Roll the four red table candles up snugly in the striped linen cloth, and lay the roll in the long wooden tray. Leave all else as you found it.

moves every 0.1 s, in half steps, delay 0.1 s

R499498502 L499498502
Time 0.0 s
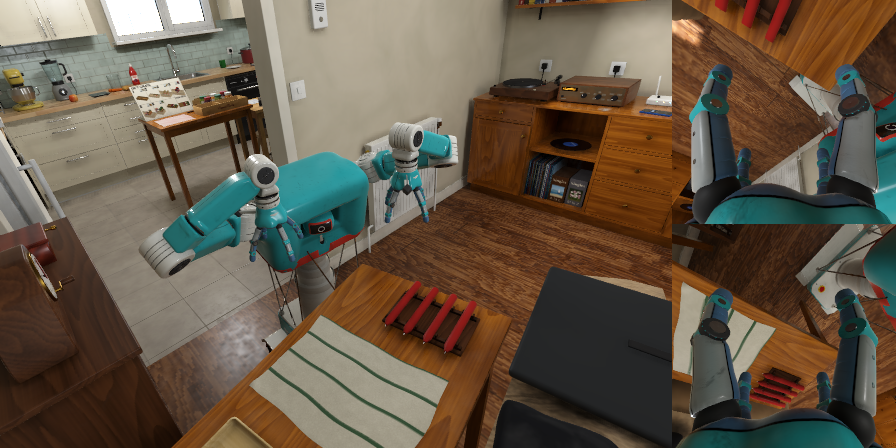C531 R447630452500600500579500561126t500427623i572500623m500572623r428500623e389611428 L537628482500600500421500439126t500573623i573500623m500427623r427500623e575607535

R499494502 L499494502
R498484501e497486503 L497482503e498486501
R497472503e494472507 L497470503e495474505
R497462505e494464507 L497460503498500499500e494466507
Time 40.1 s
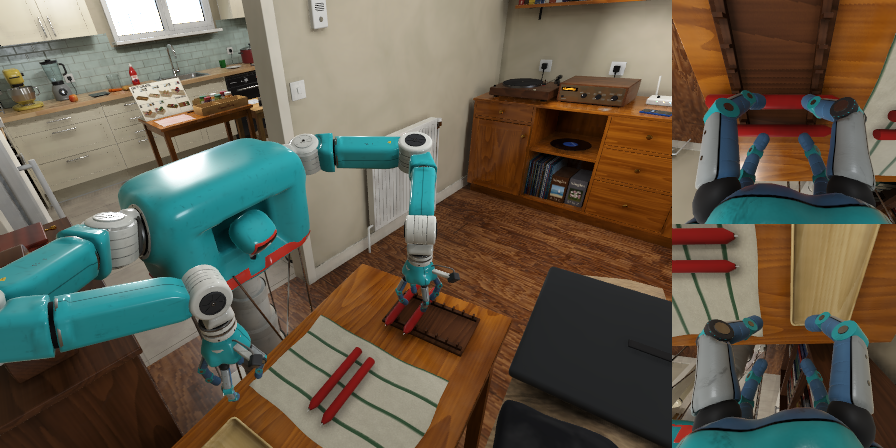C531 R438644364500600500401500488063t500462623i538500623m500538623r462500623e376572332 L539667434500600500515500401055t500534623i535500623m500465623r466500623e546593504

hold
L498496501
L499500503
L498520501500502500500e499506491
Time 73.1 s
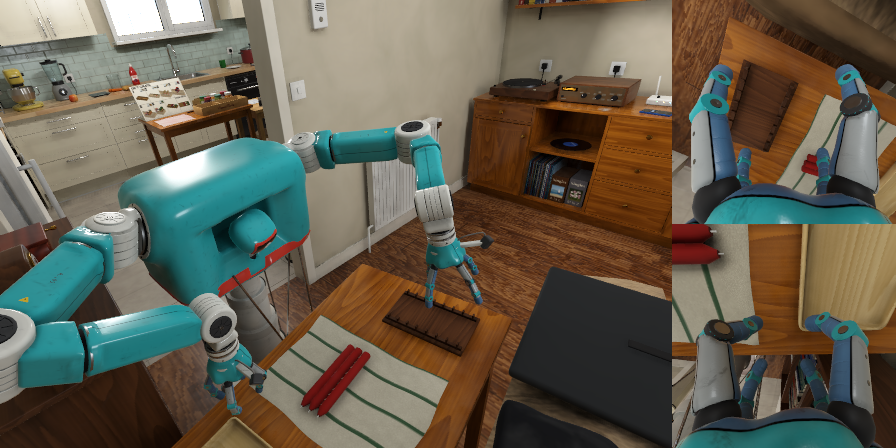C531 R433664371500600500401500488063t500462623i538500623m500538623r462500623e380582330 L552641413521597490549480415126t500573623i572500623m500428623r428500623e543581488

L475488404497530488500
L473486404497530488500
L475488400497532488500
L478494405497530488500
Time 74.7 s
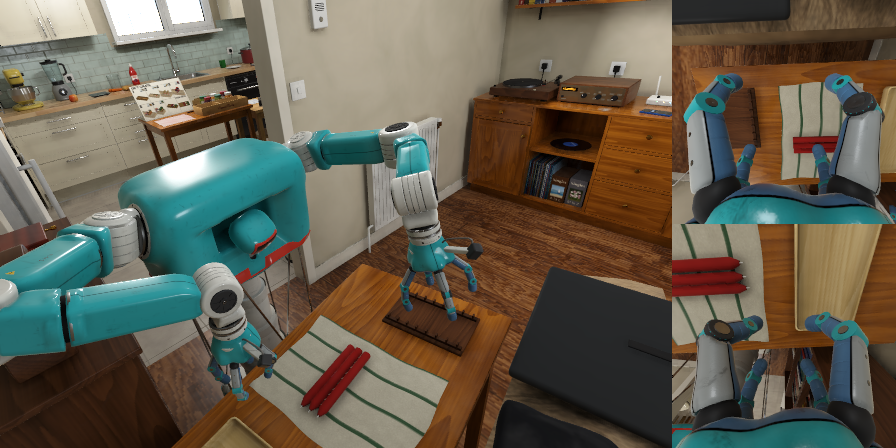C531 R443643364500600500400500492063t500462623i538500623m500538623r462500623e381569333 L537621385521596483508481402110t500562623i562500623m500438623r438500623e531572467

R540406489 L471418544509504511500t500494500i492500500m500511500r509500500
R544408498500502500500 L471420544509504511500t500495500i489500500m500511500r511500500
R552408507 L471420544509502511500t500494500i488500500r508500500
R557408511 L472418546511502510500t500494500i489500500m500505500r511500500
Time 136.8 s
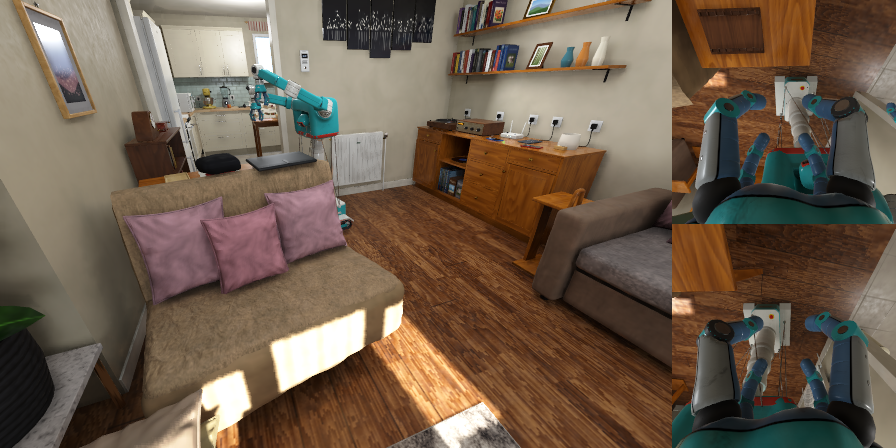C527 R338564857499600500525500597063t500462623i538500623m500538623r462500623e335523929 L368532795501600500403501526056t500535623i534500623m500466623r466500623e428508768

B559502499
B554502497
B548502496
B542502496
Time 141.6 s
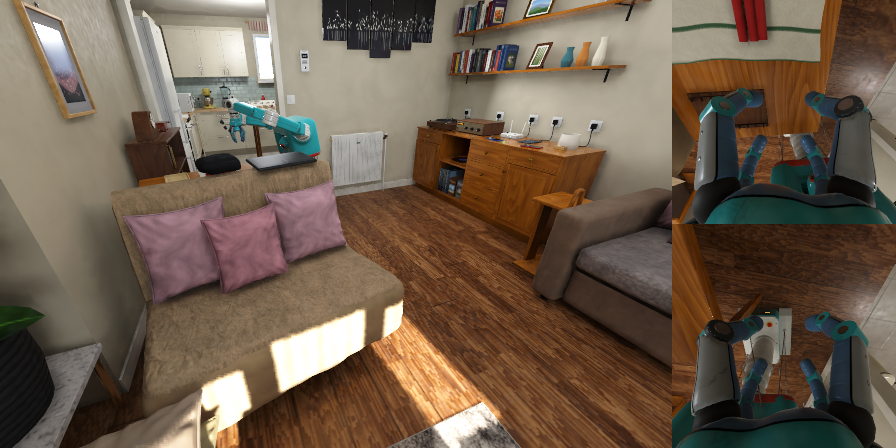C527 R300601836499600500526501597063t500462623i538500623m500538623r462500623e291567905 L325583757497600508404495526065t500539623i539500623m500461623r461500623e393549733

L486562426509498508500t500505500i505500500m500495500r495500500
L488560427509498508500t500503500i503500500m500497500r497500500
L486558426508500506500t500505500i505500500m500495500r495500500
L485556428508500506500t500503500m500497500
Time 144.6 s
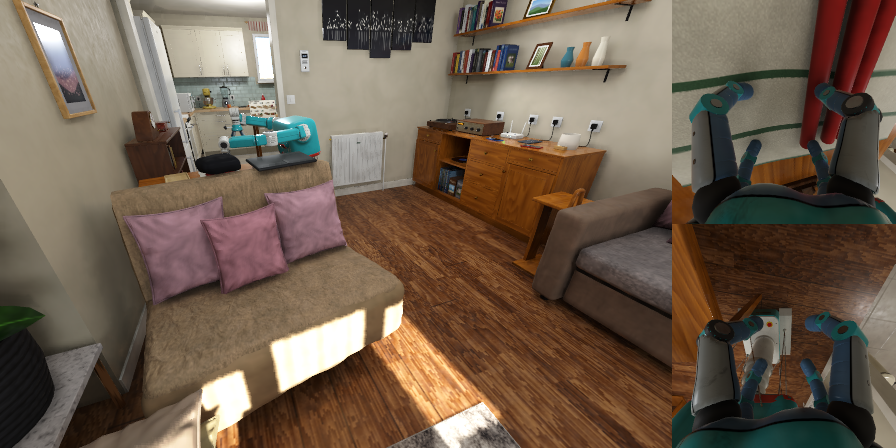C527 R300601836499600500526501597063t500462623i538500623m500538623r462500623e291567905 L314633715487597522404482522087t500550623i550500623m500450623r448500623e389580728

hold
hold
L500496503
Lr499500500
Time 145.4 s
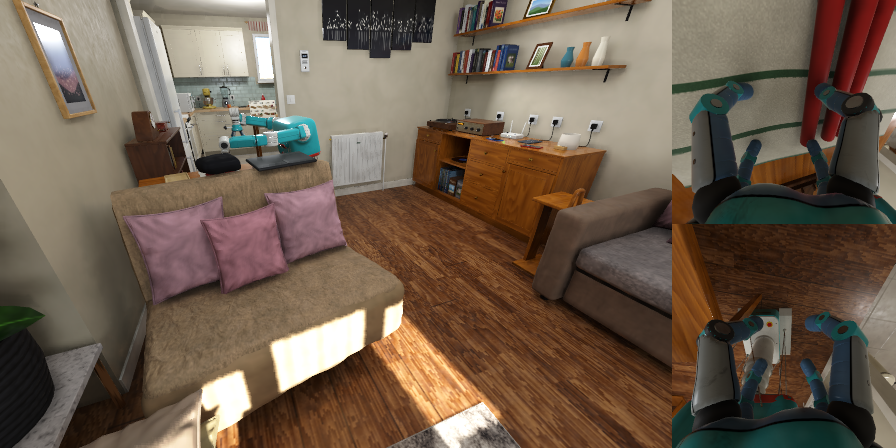C527 R300601836499600500526501597063t500462623i538500623m500538623r462500623e291567905 L314633715486596524405480523087t500550623i550500623m500450623r449500623e389580728

L498502506497500500500
L501504498
L504500495
L506498492
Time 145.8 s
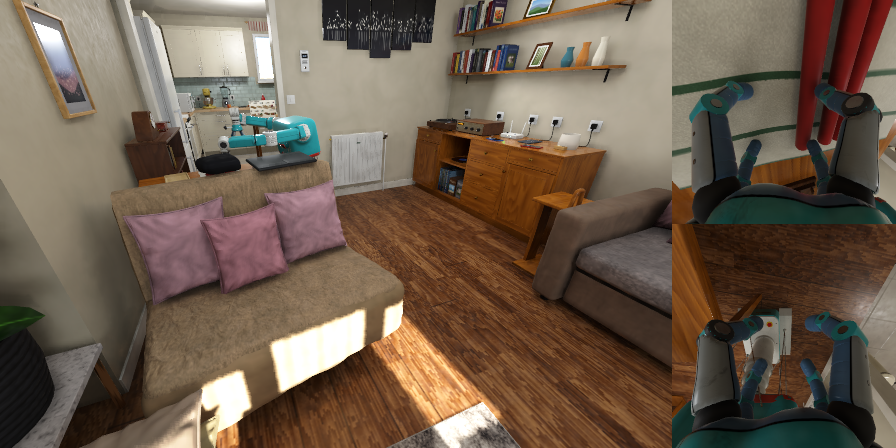C527 R300601836499600500526501597063t500462623i538500623m500538623r462500623e291567905 L313633717486597522405481524087t500550623i550500623m500450623r449500623e388581729

L509496489
L509498489
L510498488r501500500
L510496488
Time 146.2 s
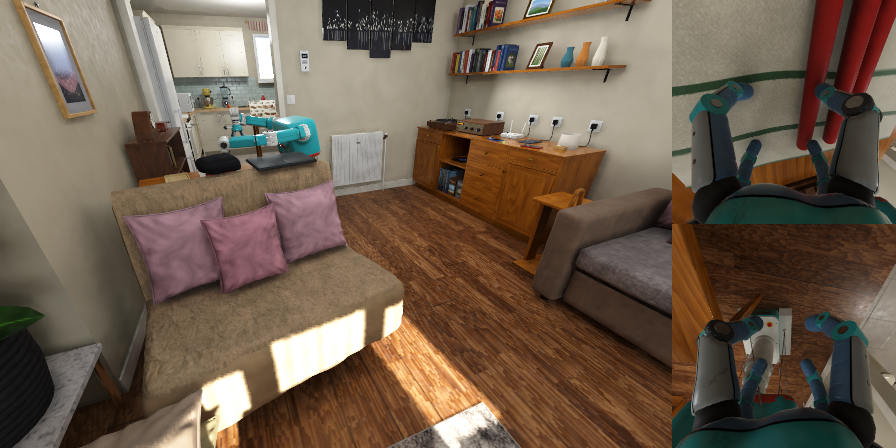C527 R300601836499600500526501597063t500462623i538500623m500538623r462500623e291567905 L314633715487597522405481524087t500550623i550500623m500450623r449500623e389581729

L507494488502500501500t500498500i498500500m500502500r503500500
L503490497500500500500t500496500i494500500m500507500r506500500
L495486509495500496500t500491499i487500499m500514499r512500499
L485480524485500493500t500487499i480500498m500520498r519500498
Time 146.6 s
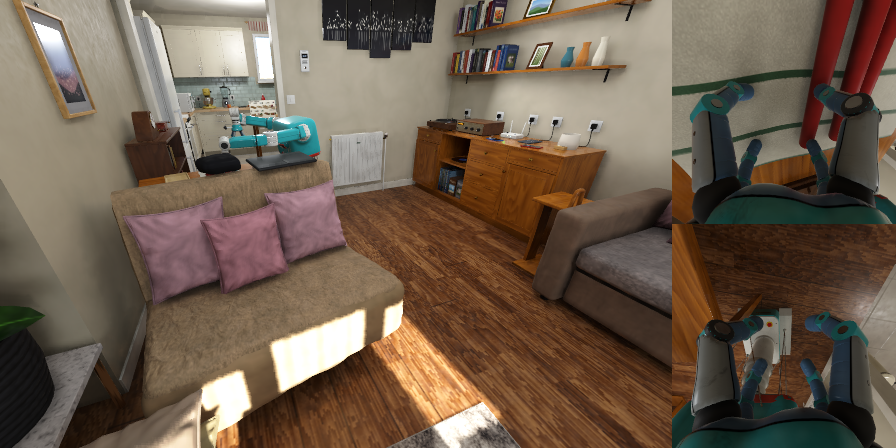C527 R300601836499600500526501597063t500462623i538500623m500538623r462500623e291567905 L315633713486596523405481524083t500549623i548500623m500452623r451500623e390580728

L476480532475502487500t500497500i496500500m500504500r505500500
L473480535472502484500t500496501i496500501m500503501r504500501
L476482532473500485500t500496501r502500501
L489486519482498490500
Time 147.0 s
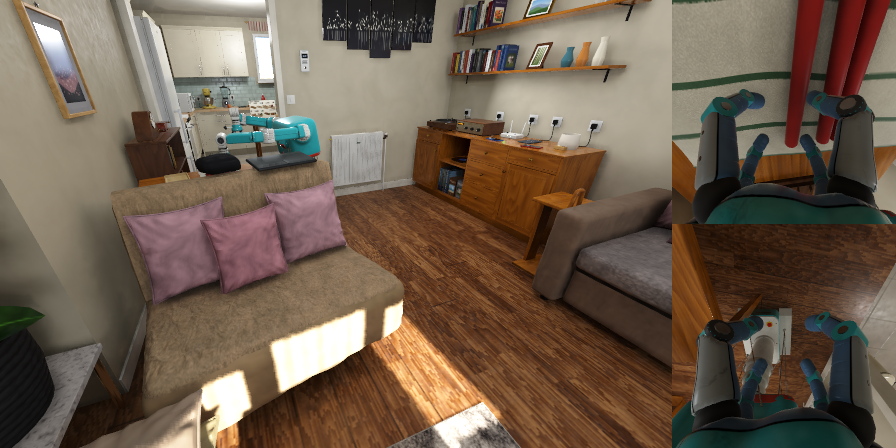C527 R300601836499600500526501597063t500462623i538500623m500538623r462500623e291567905 L312630717494599510404491526062t500540623i536500623m500465622r463500623e383576734

Lt500498499i496500499m500503499r503500499
L502496501t500494499i490500498m500510498r510500498
Lt500499500i501500500m500501500r500500501
L500500500500502500500t500498501i501500501m500500501r500500501
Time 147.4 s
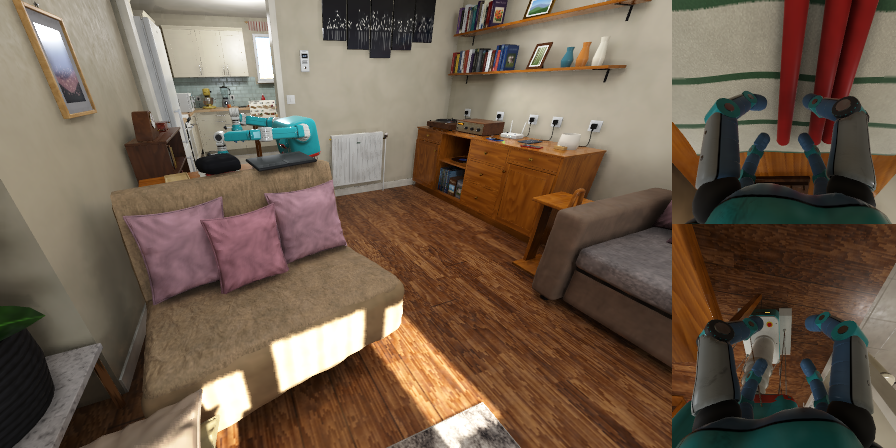C527 R300601836499600500526501597063t500462623i538500623m500538623r462500623e291567905 L309628720500600500403500526053t500535623i531500623m500468622r468500622e380575737

L500510500500508500500t500499500
L497518500500514500500
L498520499500512500500
L500518500
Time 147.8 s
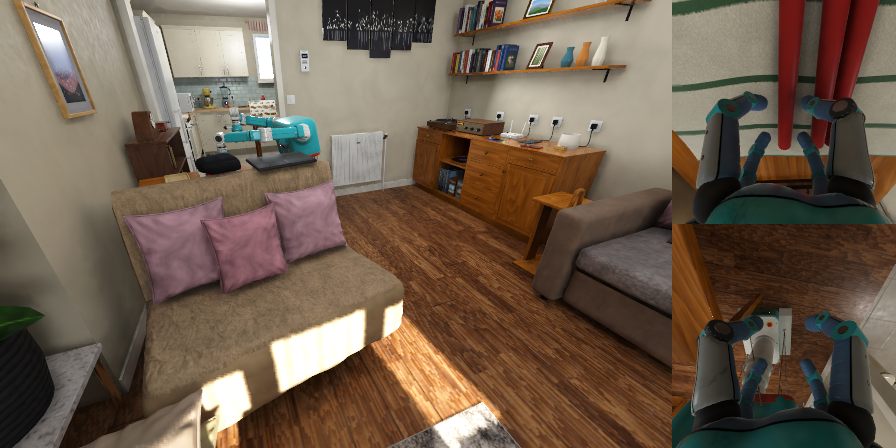C527 R300601836499600500526501597063t500462623i538500623m500538623r462500623e291567905 L309630720500600500405500531051t500532623i533500623m500468623r468500623e379576738

L503518500
L503516500
L502508501
L502500501
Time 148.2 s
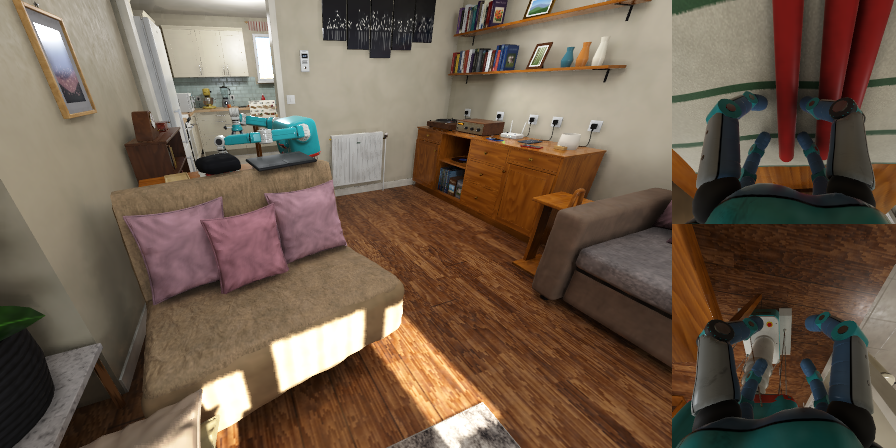C527 R300601836499600500526501597063t500462623i538500623m500538623r462500623e291567905 L309635720500600500406500534051t500532623i533500624m500468623r468500623e379578738

hold
Lt500497501i495500500m500505500r505500500
Lt500489501i487500500m500512500r512500500
Lt500491500i490500500m500509500r509500500
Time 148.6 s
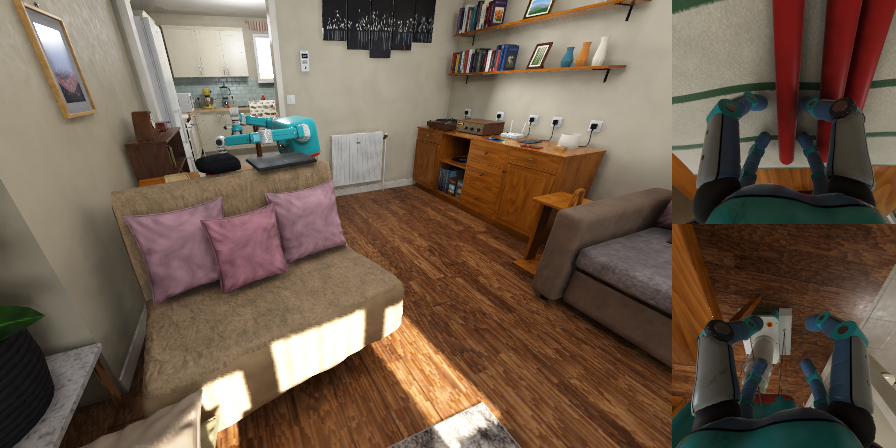C527 R300601836499600500526501597063t500462623i538500623m500538623r462500623e291567905 L309636720500600500406500534049t500531623i532500624m500469623r469500623e379579738

Lt500494498i491500497m500509497r509500497
Lt500496499i496500499m500504499r504500499
Lt500494498i492500497m500507497r508500497
Lt500488495i484500493m500515493r516500493
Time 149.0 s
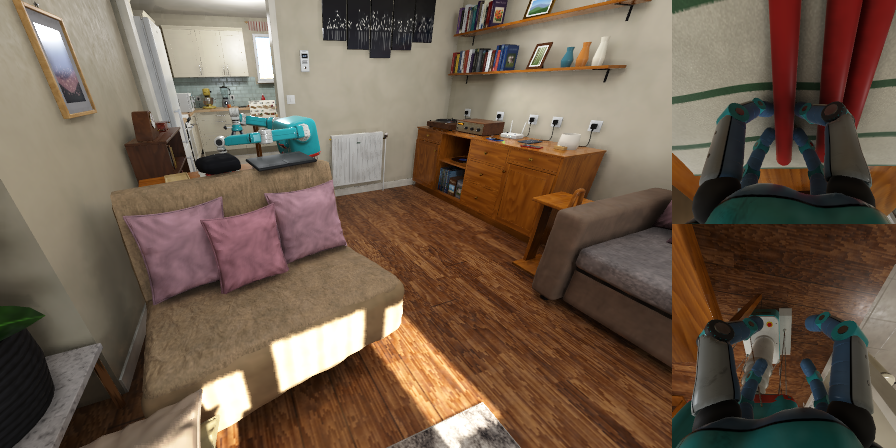C527 R300601836499600500526501597063t500462623i538500623m500538623r462500623e291567905 L309636720500600500406500534032t500523623i522500623m500478622r478500623e379579738

Lt500482491i476500487m500524487r524500487
Lm500523489r523500488
Lr522500489
L500492503i478500489m500521490
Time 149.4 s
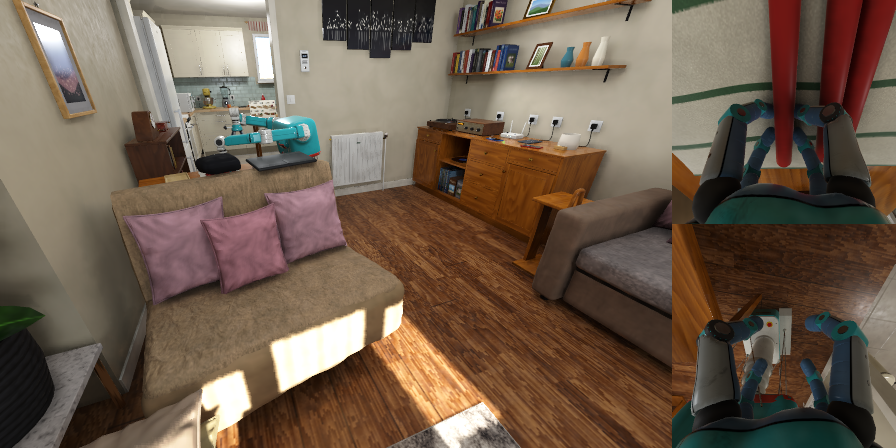C527 R300601836499600500526501597063t500462623i538500623m500538623r462500623e291567905 L309636720500600500406500534026t500520622i520500622m500480621r480500622e379579738

L508470506
L515446510
L518434510
L516438508
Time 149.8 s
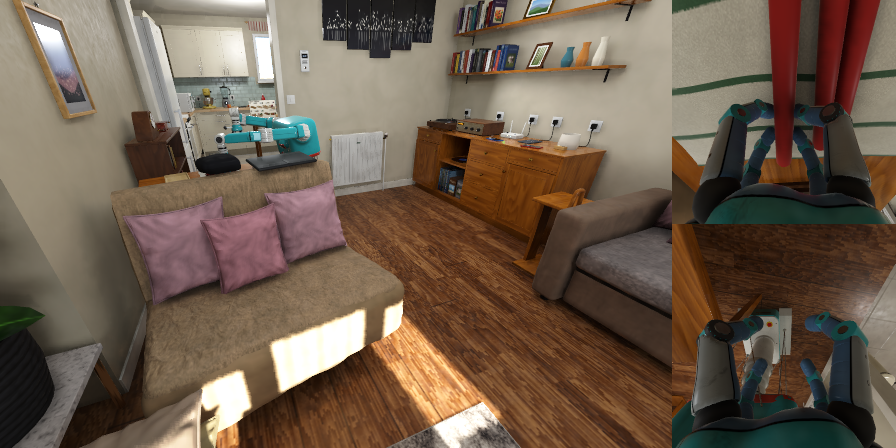C527 R300601836499600500526501597063t500462623i538500623m500538623r462500623e291567905 L310630721500600500406500534026t500520622i520500622m500480622r480500622e381575736

L509460505
hold
L502496501
hold
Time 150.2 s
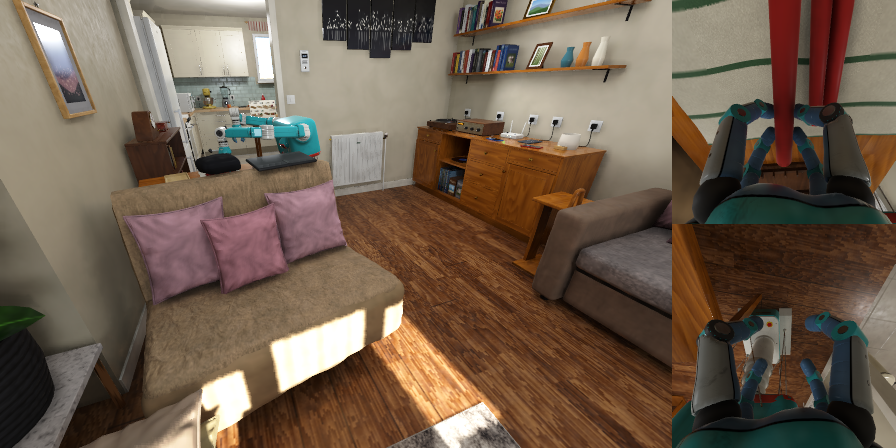C527 R300601836499600500526501597063t500462623i538500623m500538623r462500623e291567905 L312622722500600500406500533026t500520622i520500622m500480622r480500622e384571734

L505490504
L521460512
L538430526
L544420537
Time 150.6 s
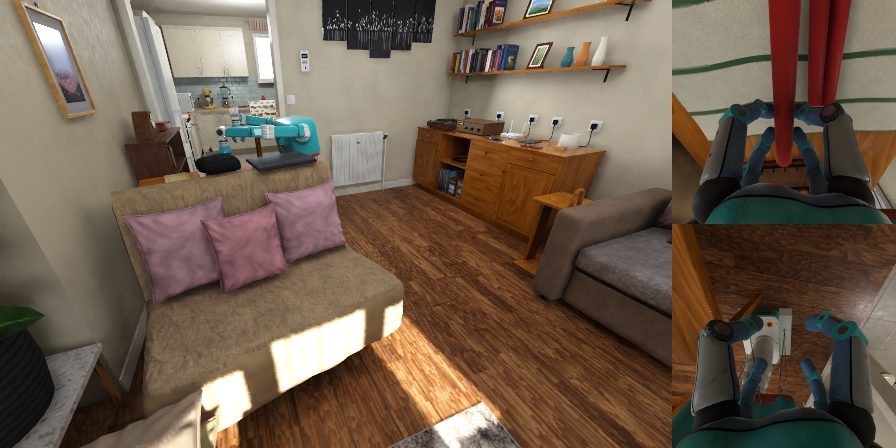C527 R300601836499600500526501597063t500462623i538500623m500538623r462500623e291567905 L314619723500600500406500534026t500520622i520500622m500480622r480500622e386569732

L543426549500498500500
L535432561
L532436571500496500500
L530440577
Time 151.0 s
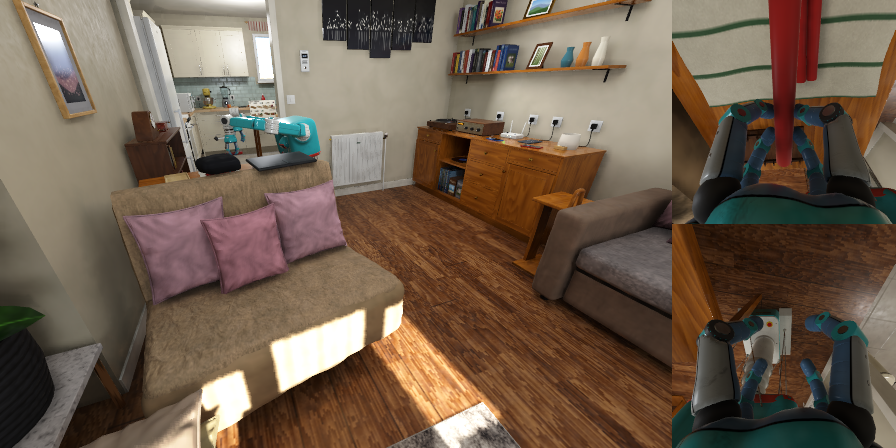C527 R300601836499600500526501597063t500462623i538500623m500538623r462500623e291567905 L322604732499600499406500533026t500520622i520500622m500480622r480500622e394560728

L529442581501496498500e508462509
L527442583501496498500
L526442584500496500500
L526444584500496500500
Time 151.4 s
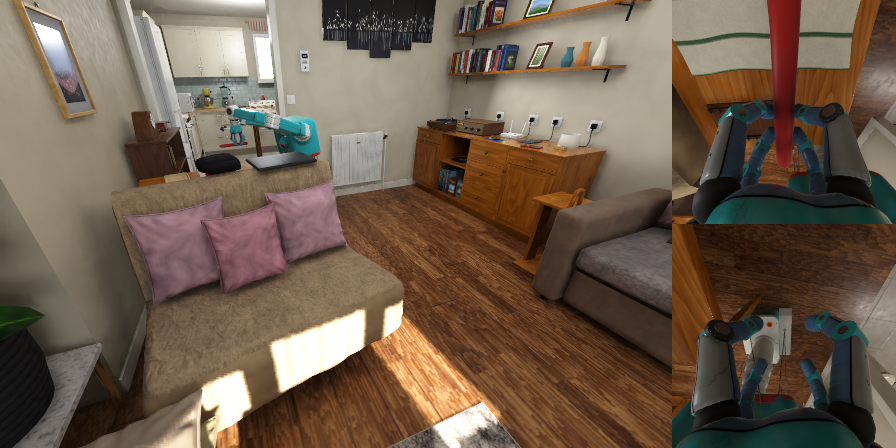C527 R300601836499600500526501597063t500462623i538500623m500538623r462500623e291567905 L329590751500600500405500530026t500520622i520500622m500480622r480500622e396552730

L526444584
L526444584500496500500
L525448576e494460529
L517468545e499470520
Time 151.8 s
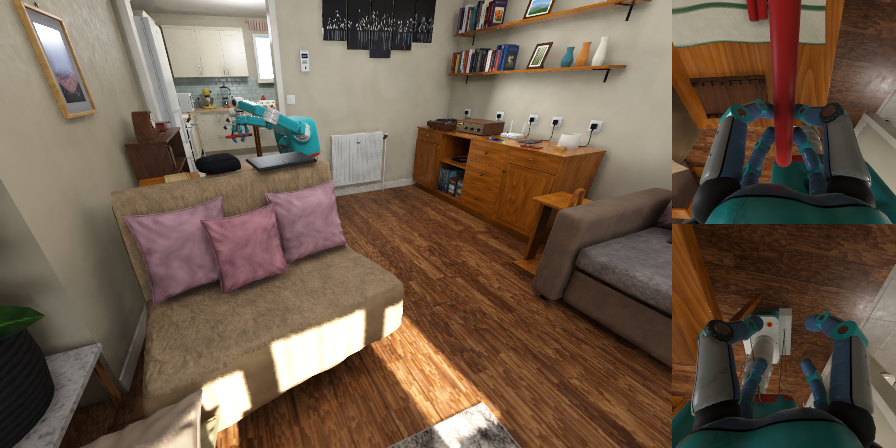C527 R300601836499600500526501597063t500462623i538500623m500538623r462500623e291567905 L334579770500600499404500527026t500520622i520500622m500480622r480500622e394545735

L507488514e502488507
hold
hold
L502496501
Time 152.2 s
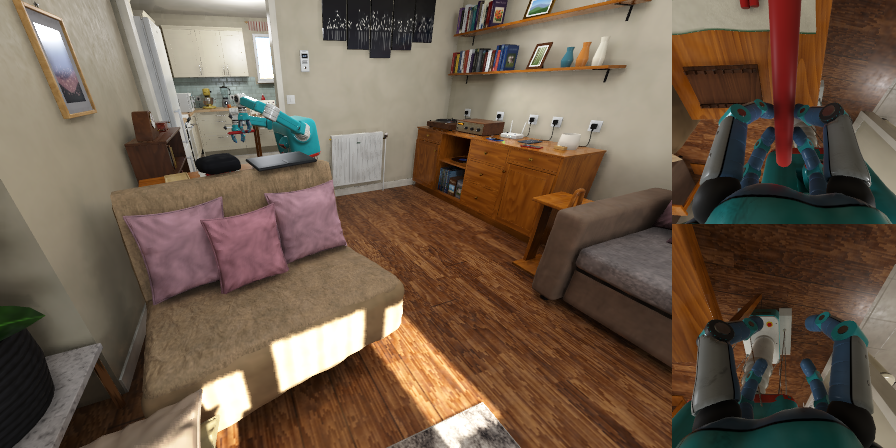C527 R300601836499600500526501597063t500462623i538500623m500538623r462500623e291568905 L336575775500600499404500527026t500520622i520500622m500480622r480500622e394541737

B496500500
B488500500
B481500500
B473500500
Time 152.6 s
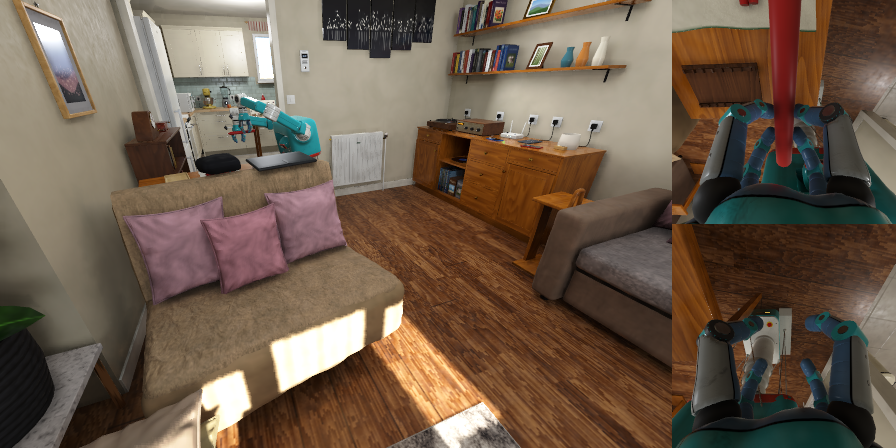C527 R301601837499600500526500597063t500462623i538500623m500538623r462500623e293568906 L337575776500600499404500527026t500520622i520500622m500480622r480500622e397541738

B465500501
B459500501
B452500501
B446500501
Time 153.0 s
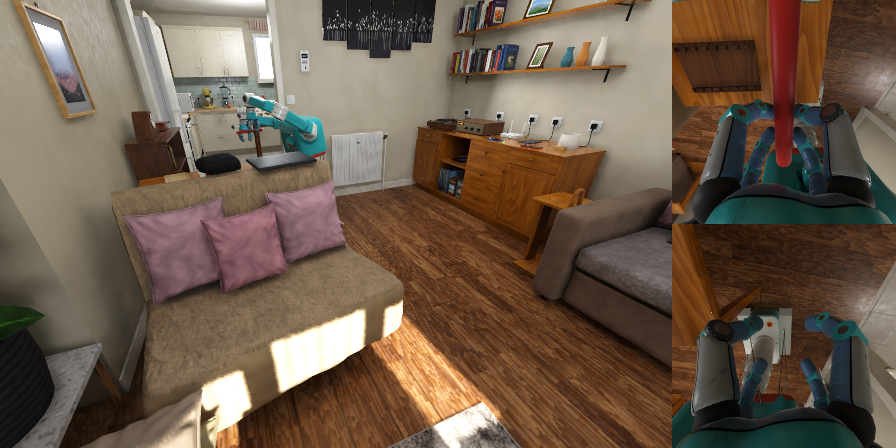C527 R313601843499600500526501597063t500462623i538500623m500538623r462500623e306567914 L349575783500600499404500527026t500520622i520500622m500480622r480500622e409541746

B441500501
B436500502
B433500502
B432500502
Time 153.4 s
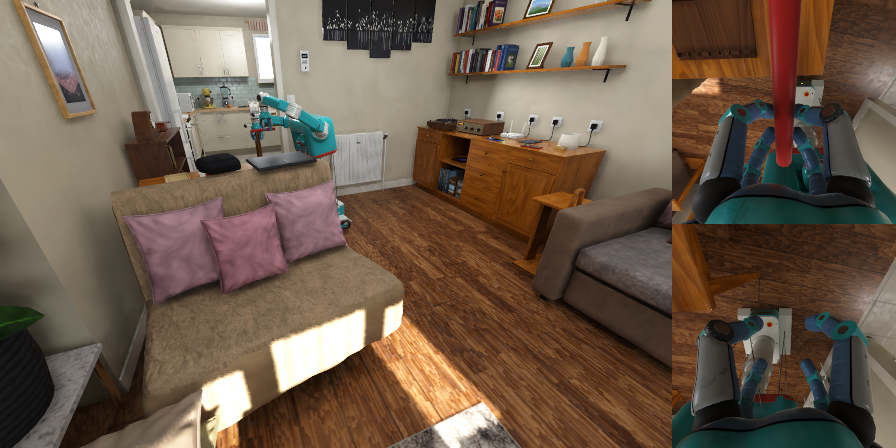C527 R337601857499600500526501597063t500462623i538500623m500538623r462500623e328567926 L373575796500600499404500526026t500520622i520500622m500480622r480500622e432541759

B430500502
Li478501489r521501489 B429500502
Li478501489r521501489 B431500501
Li478501489r521501489 B433500501
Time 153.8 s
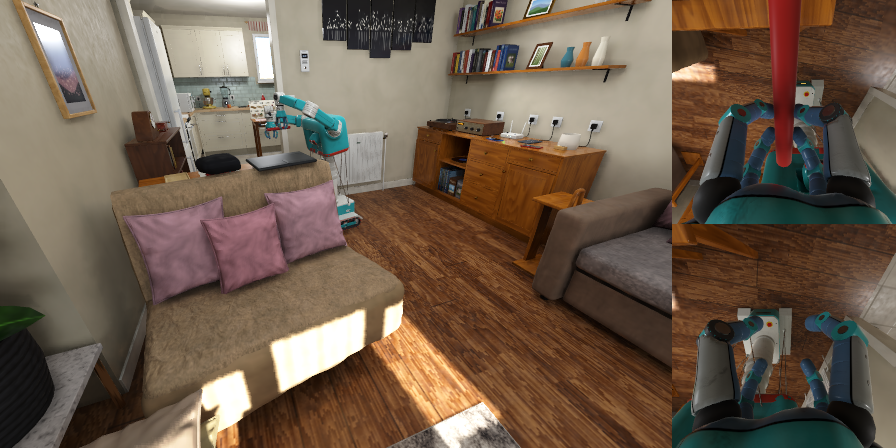C527 R364601872499600500525501597063t500462623i538500623m500538623r462500623e354567941 L400575812500600499403500526026t500520622i520500622m500480622r480500622e459541774

Li478501489r521501489 B435500502
Li478501489r521501489 B439500502
Li478501489r521501489 B443500501
Li478501489r521501489 B448500501
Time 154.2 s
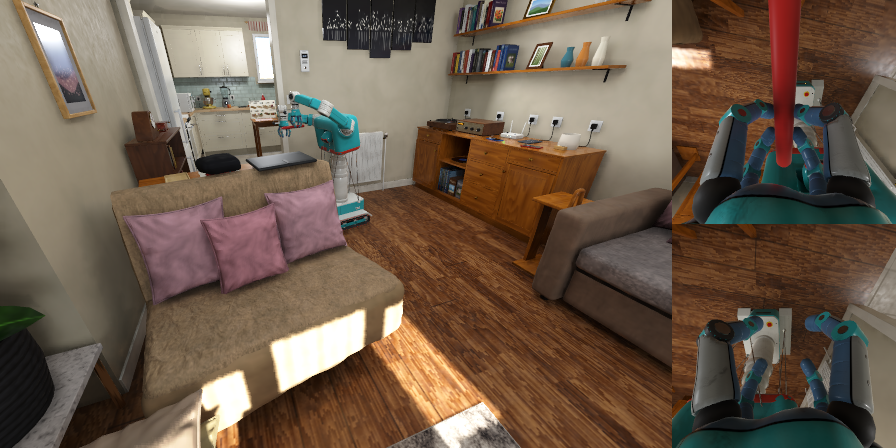C527 R389601887499600500525501597063t500462623i538500623m500538623r462500623e379567956 L425575826500600499403500526026t500520622i520500622m500480622r480500622e483541788

Li478501489r521501489 B455500501
Li478502488r521502489 B462500501
Li478502488r521502489 B469500501
Li478502488r521502489 B477500501
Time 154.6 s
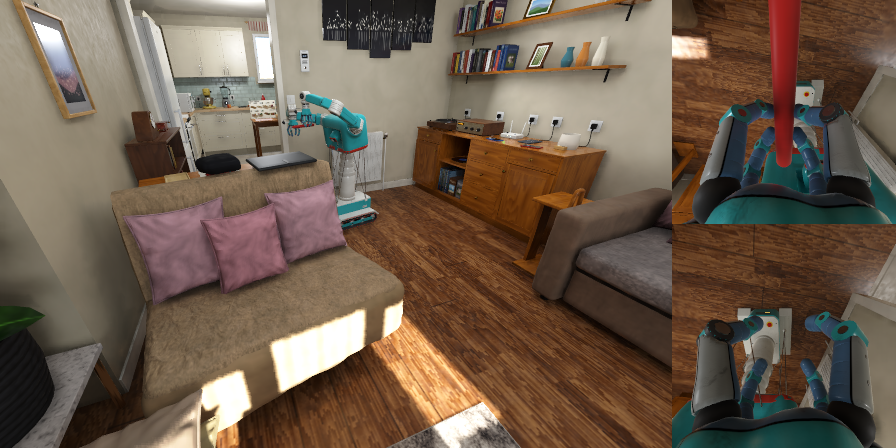C527 R405601896499600500525501597063t500462623i538500623m500538623r462500623e396568966 L441575835500600499403500526026t500520622i520500622m500480622r480500622e501541798

Li478502488r521502489 B485500501
Li478502488r521502489 B493500501
Li478502488r521502489 B498500503
Li478502488r521502489 B501500507
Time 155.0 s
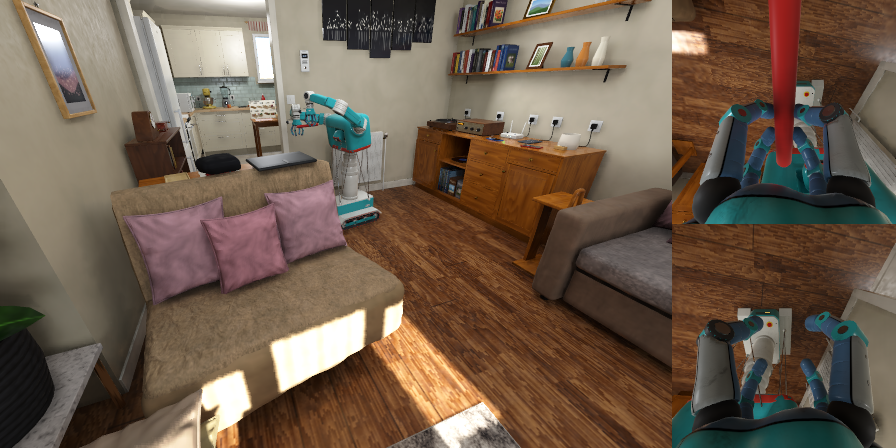C527 R413601900499600500525501597063t500462623i538500623m500538623r462500623e402568969 L449575840500600499403500526026t500520622i520500622m500480622r480500622e507541802

Li478502488r521502489 B502500514
Li478502488r521502489 B503501521
R503498500 L503496500500498500500i478502488r521502489 B504501527
R501498499 Li478502488r521502489 B504502532
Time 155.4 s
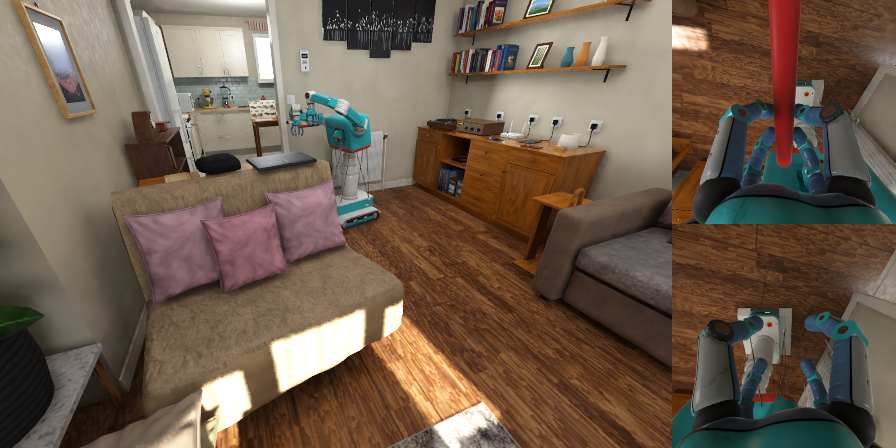C527 R413601895499600499521501598063t500462623i538500623m500538623r462500623e400567964 L452575836500600499402500521026t500520622i520500622m500480622r480500622e512541801

Li478502488r521502489 B505504538
Li478502488r521502489 B506505544
Li478502488m500520490r521502489 B506507547
R500498500 L500498500i478502488r521502489 B506509551
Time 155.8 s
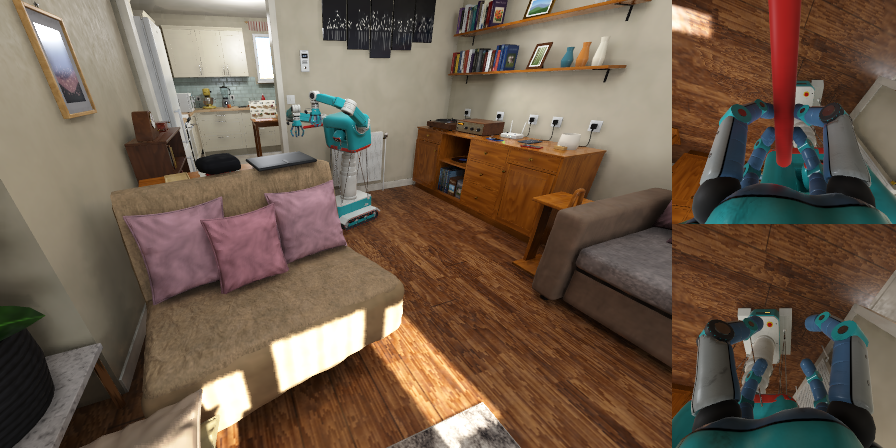C527 R415601881499600499508501600063t500462623i538500623m500538623r462500623e393568947 L461575827500600499400500508026t500520622i520500622m500480622r480500622e525541800

Li478502488r521502489 B507511555
R502496499 Li478502488r521502489 B509513558
Li478502488r521502489 B510516562
L502496499i478502488r521502489 B511518563
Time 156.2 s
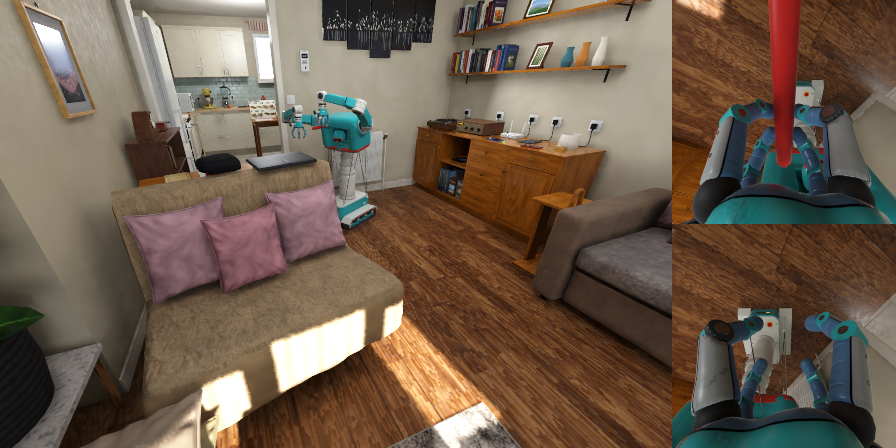C527 R420601863499600499492501600063t500462623i538500623m500538623r462500623e388568920 L474575817500600499400500492026t500520622i520500622m500480622r480500622e545541802

Li478502488r521502489 B512521559
R500498500 Li478502488r521502489 B512524557
Li478502488r521502489 B512527558
L502496501i478502488r521502489 B512530559
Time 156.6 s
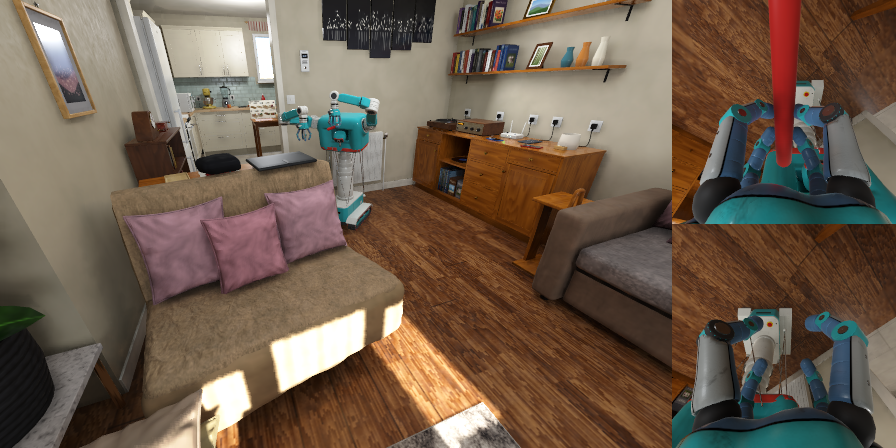C527 R435601834499600499465501594063t500462623i538500623m500538623r462500623e388568884 L500575805500600499406500465026t500520622i520500622m500480622r480500622e569541808

Li478502488r521502489 B512533559
Li478502488r521502489 B512536559
Li478502488r521502489 B512539559
L502498500i478502488r521502489 B511542559
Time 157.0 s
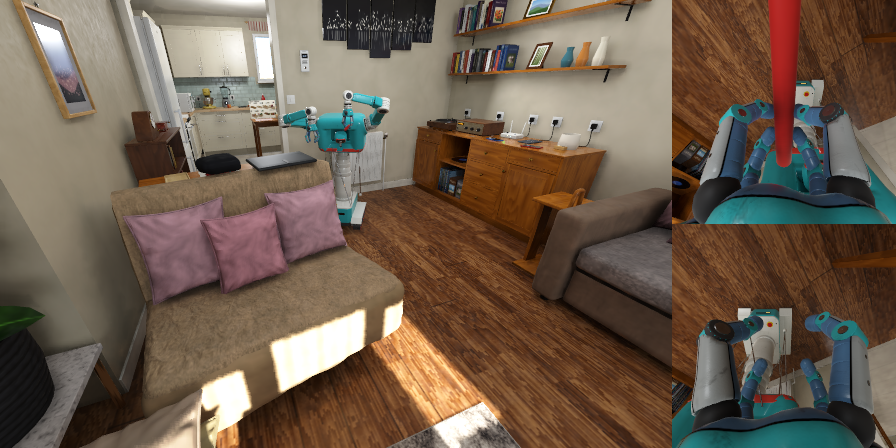C527 R455601811500600499443501582063t500462623i538500623m500538623r462500623e396568848 L524575799500600499418500443026t500520622i520500622m500480622r480500622e591541819

R502496502 Li478502488r521502489 B511545557
Li478502488r521502489 B510548554
Li478502488r521502489 B509550553
Li478502488r521502489 B509553549
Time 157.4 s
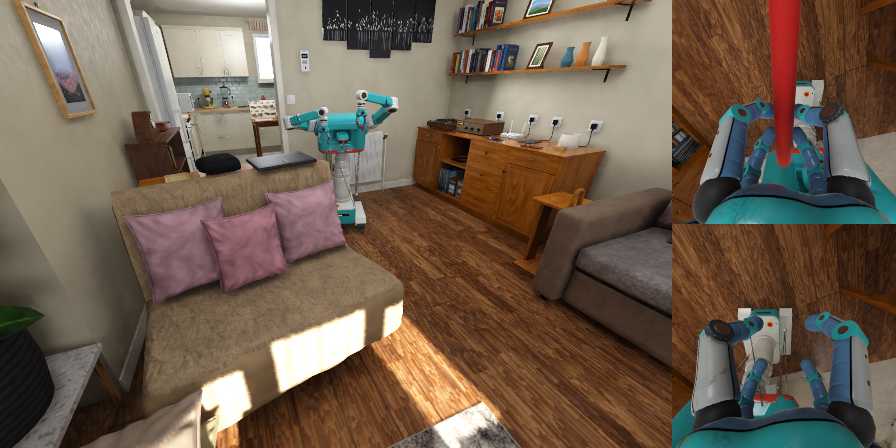C527 R479601793500600499425501566063t500462623i538500623m500538623r462500623e412568815 L549575798500600500434500425026t500520622i520500622m500480622r480500622e609541834

Li478502488r521502489 B508556545
Li478502488r521502489 B507559542
Li478502488r521502489 B507561537
Li478502488r521502489 B505564532
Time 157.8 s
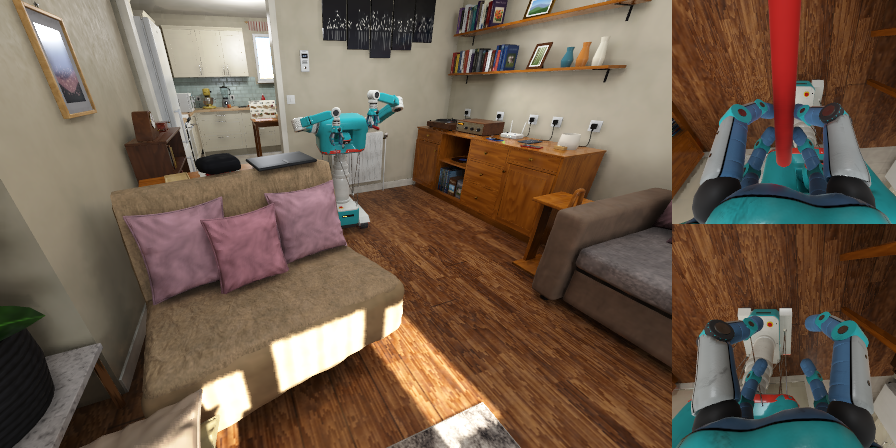C527 R499601783500600499414501551063t500462623i538500623m500538623r462500623e433568789 L567575801501600500449500414026t500520622i519500622m500480622r480500622e621541849

Li478502488r521502489 B504566528
Li478502488r521502489 B503568521
Li478503488r521503489 B502570515
Li478503488r521503489 B502572509
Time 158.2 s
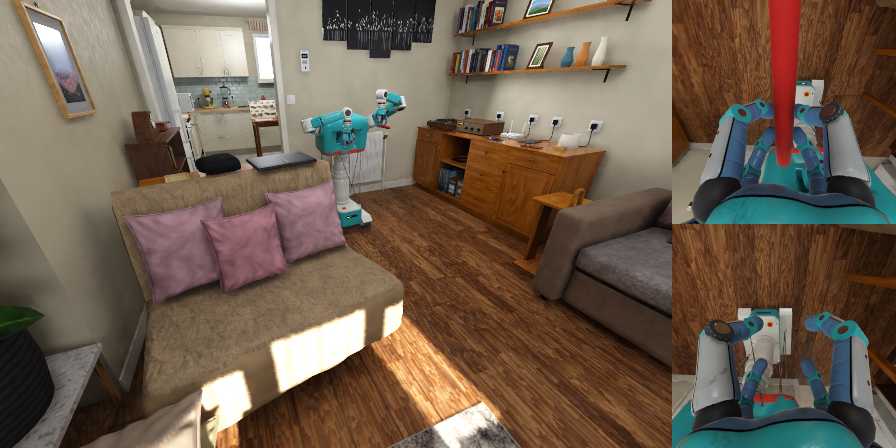C527 R519601777500600499407501536063t500462623i538500623m500538623r462500623e451568773 L583575806501600500464500407026t500520622i519500622m500480622r480500622e627541861

Li478503488r521503489 B503573503
L496496502i478503488r521503489 B503574502
Li478503488r521503489 B503574507
Li478503488r521503489
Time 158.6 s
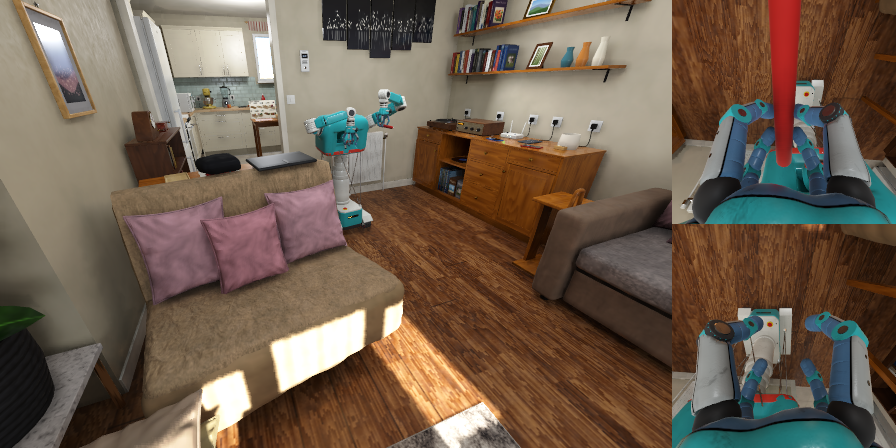C527 R523601776500600499406500533063t500462623i538500623m500538623r462500623e453567772 L586575807500600500467500406026t500520622i519500622m500480622r480500622e628541862

Li478503488r521503489 B505572525
L504498501499500502500i478503488r521503489 B511573512
Li478503488r521503489 B517574486
R494498498 L493496496i478503488r521503489 B520574477
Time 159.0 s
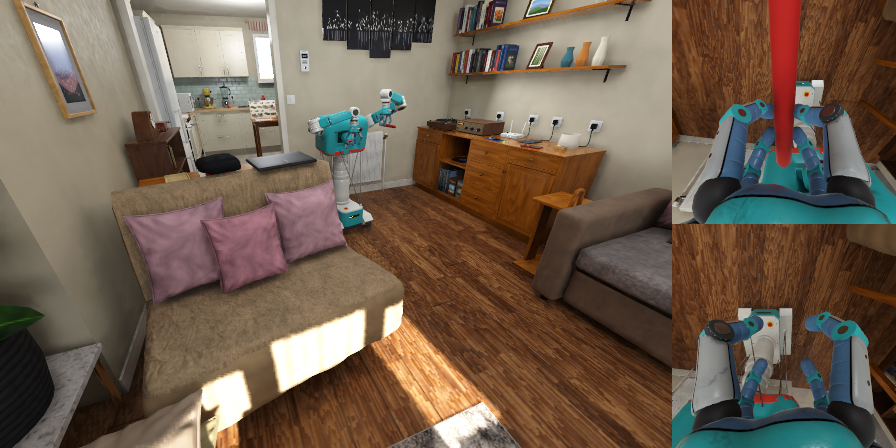C527 R532601777500600499403501526063t500462623i538500623m500538623r462500623e463568766 L593575812500600499474499403026t500520622i519500622m500480622r480500622e631541870

R496494505 Li478503488r521503489 B523574476
Li478503488r521503489 B526574476
Li478503488r521503489 B530573476
Li478503488r521503489 B534573476
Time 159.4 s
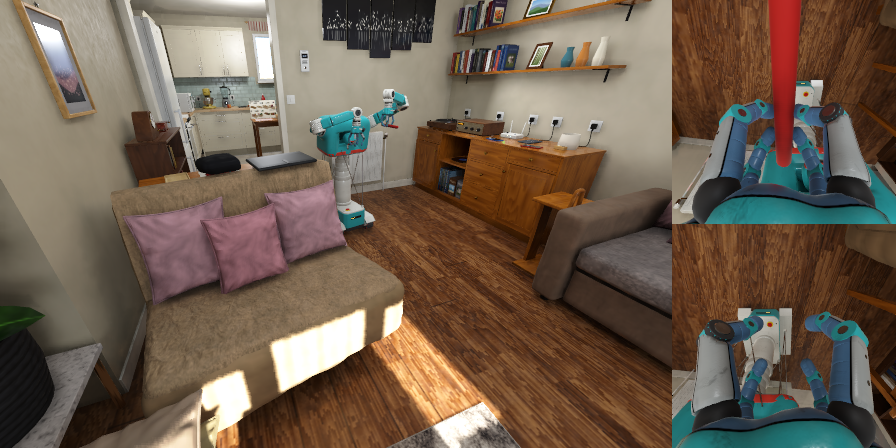C527 R536601769500600499403501526063t500462623i538500623m500538623r462500623e467568760 L596575805500600499474499403026t500520622i519500622m500480622r480500622e634541864

Li478503488r521503489 B538572476
Li478503488r521503489 B542571476
Li478503488r521503489 B546570476
Li478503488r521503489 B550569475
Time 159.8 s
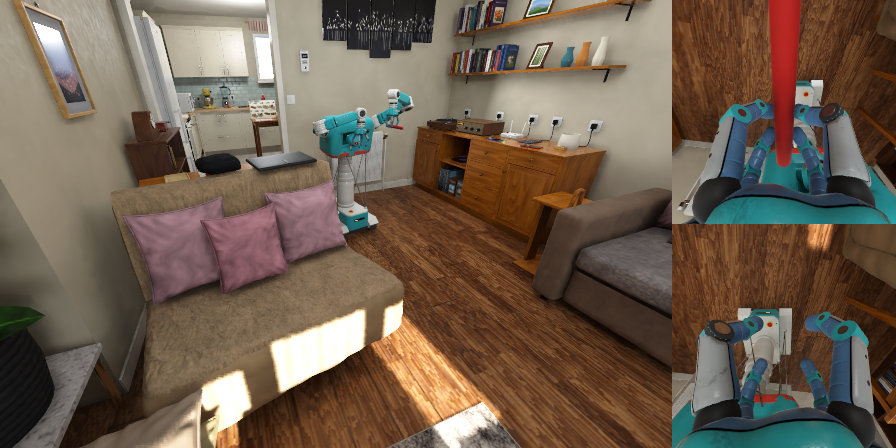C527 R542601759500600499403501526063t500462623i538500623m500538623r462500623e474568747 L602575795500600499474499403026t500520622i519500622m500480622r480500622e641541851

Li478503488r521503489 B553569475
Li478503488r521503489 B556568475
Li478503488r521503489 B560566475
Li478503488r521503489 B563565475
